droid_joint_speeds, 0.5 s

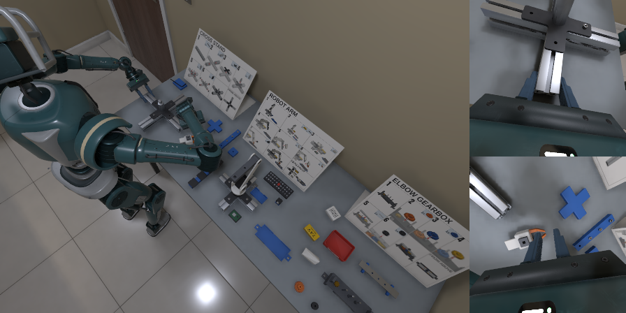R joints 69 60 -95 116 -124 69 14, 427 -256 91, 26 -2 -97, 73 -65 21, 24. L joints 53 36 -79 67 -61 61 -94, 470 114 24, -16 -72 -68, -98 21 0, 40. Torso joints 466. Base. Camera -97 -740 1158, 41 20 -89, 53 -85 5

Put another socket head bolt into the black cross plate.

[-0.07, 0.23, 0.05, -0.48, 0.03, -0.36, -0.48, 0.79, 0.00, 0.00, 0.00, 0.00, 0.00, 0.00, 0.00, 0.75, 0.000, 0.000, 0.000, 0.000]
